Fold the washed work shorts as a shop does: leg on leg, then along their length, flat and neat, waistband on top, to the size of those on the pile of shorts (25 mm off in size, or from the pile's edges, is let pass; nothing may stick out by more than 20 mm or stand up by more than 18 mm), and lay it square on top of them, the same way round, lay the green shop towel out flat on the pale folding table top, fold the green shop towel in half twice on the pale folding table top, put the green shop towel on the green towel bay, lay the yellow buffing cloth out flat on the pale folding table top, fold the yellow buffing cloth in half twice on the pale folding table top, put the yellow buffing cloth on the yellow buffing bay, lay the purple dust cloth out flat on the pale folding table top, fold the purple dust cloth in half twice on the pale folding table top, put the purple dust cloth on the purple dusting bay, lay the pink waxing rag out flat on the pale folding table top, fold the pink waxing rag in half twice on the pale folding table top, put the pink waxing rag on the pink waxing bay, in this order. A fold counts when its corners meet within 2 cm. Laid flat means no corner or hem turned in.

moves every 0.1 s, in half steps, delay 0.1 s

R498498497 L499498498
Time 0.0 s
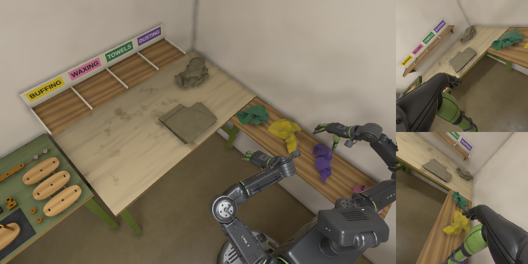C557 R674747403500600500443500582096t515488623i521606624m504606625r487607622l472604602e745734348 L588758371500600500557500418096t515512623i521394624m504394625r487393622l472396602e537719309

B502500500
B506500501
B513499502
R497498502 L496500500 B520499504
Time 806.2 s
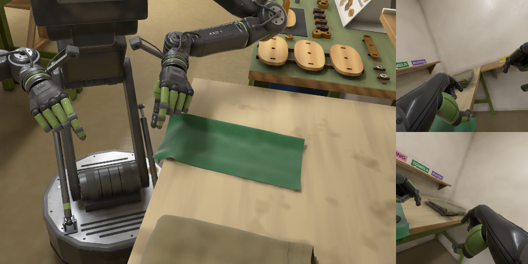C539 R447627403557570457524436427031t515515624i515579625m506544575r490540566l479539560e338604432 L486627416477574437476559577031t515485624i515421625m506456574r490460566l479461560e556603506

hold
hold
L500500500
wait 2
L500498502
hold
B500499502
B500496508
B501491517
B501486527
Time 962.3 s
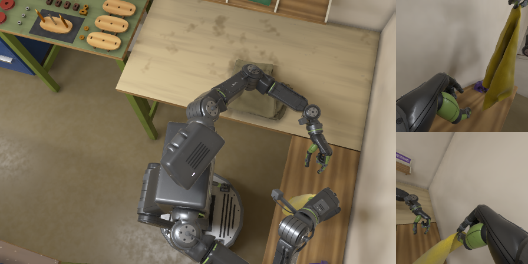C569 R578791305524593529578464552000t513539623i518548624m506545562r490543556l478542551e535815234 L593865349465557426426532559024t515480625i515426625m506457575r490460567l478461559e529838440

R492498500494472502500 L502502494494500510500
R490498500494472500500 L502500494494500508500
R492496498494472498500 L500500494494500508500
R492498498494472498500 L498500496494500508500
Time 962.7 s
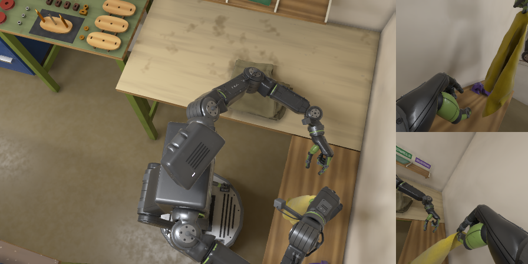C569 R576791305516594529566468568000t513539623i518548624m506545562r490543556l478542551e535815235 L593865348461551423424530558024t515480625i515426625m506457575r490460567l478461559e531840437

R492498500494472498500 L498500494494500508500
R492498500494472500500 L500500492494500508500
R494498498494472500500 L500502494496500508500e503516484
R494498498494472500500 L500502494496500506500
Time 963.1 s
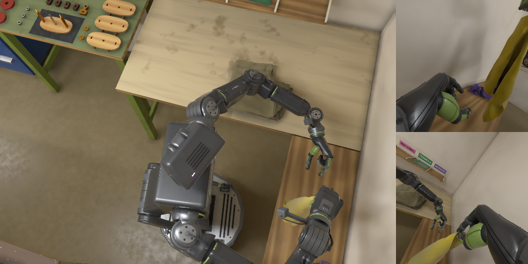C569 R575791305511596527549471582000t513539623i518548624m506545562r490543556l478542551e536814236 L593866346458545421423527557024t515480625i515426625m506457575r490460567l478461559e531842436

R492498500492472498500 L500500494494500506500
R492500500492472498500 L500500494494500508500
R490498500494472500500 L498500492494500508500
R490498500494472500500 L496500492494502508500e501516484
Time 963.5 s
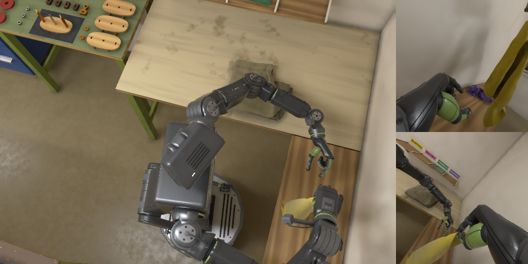C569 R574792305505597524528476593000t513539623i518548624m506545562r490543556l478542551e539812240 L594866345455539420421524556024t515480625i515426625m506457575r490460567l478461559e532845433

R492498500494472498500e506480508 L498500492494500508500
R494498500494472498500e502474500 L498500492496500506500
R494498498494474500500 L498500492496500506500e501514484
R494498500494478500500e504478506 L500500494496500506500
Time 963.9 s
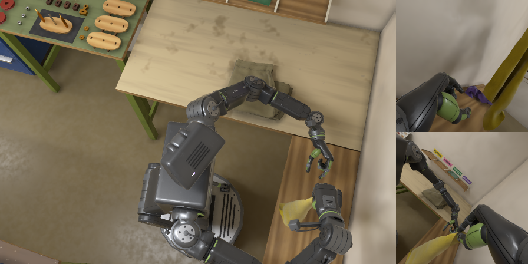C569 R573791305502598520510480597000t513539623i518548624m506545562r490543556l478542551e539809241 L594866344453534419420522556024t515480625i515426625m506457575r490460567l478461559e531847431

R496498502496482500500 L500502494496500506500
R496494500498486498500e500480498
R496498500498492500500 L498498498498500502500
hold
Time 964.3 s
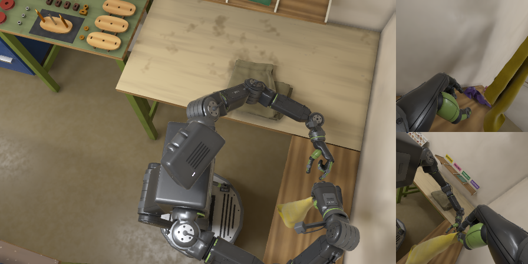C569 R572792306500598517498483598000t513539623i518548624m506545562r490543556l478542551e540805242 L594867343452530418419521555024t515480625i515426625m506457575r490460567l478461559e531849429

hold
hold
hold
hold
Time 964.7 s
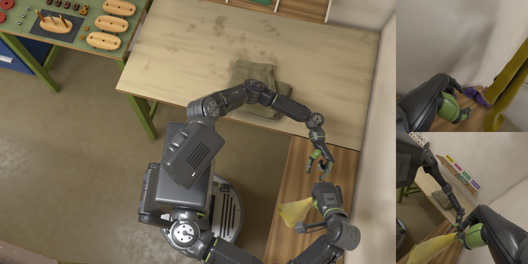C569 R572791306499599517498483599000t513539623i518548624m506545562r490543556l478542551e540804242 L594867343451530418419521555024t515480625i515426625m506457575r490460567l478461559e531849429

hold
hold
hold
hold
